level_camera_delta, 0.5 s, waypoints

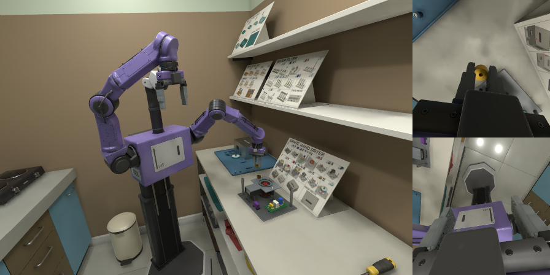R -134 84 742, 0 100 0, -71 0 -70, 94. L 290 564 1118, 0 100 1, 85 0 -53, 22. Base. Camera 682, -2 30 95, 100 8 0

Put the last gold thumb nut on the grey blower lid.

R500500500500500500500 L524483312500488500495 B500500500
